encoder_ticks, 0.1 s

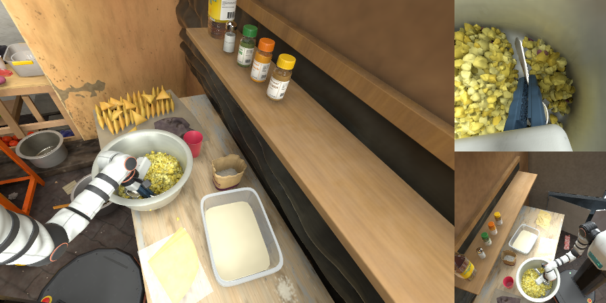R joints 1 -5 92 152 88 79, 380 -176 19, 8 -40 -91, -98 -19 0, 6. Torso joints 869. Camera 91 -519 775, 64 14 -76, 35 -93 12
2054,1994,3097,3772,3049,2943,6,869

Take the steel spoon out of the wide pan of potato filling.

2055,1995,3094,3773,3049,2944,0,869
